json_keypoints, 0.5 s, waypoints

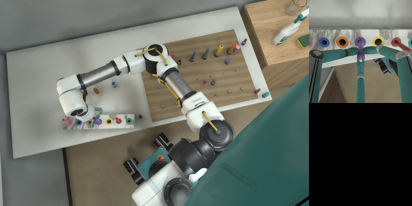R 437 100 121, 0 -1 -100, -92 -40 1, 9, tips 0 -10 199, 10 6 199, -9 6 199. Base. Camera 91 1 1212, 20 -16 -97, -62 -79 0
{"arm": {"points": [437.8, 102.0, 241.0, 450.8, 106.1, 120.9, 424.2, 94.5, 121.1], "thumb": [0.0, -10.1, 199.0], "index": [9.9, 6.1, 199.1], "middle": [-9.4, 5.7, 199.3]}, "base": [0.0, 0.0, 0.000]}

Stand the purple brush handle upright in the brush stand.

{"arm": {"points": [437.5, 99.4, 229.1, 446.8, 103.6, 109.1, 428.5, 95.5, 109.1], "thumb": [0.0, -3.7, 196.5], "index": [-4.6, 0.3, 193.7], "middle": [5.0, -0.7, 193.8]}, "base": [0.0, 0.2, 0.000]}
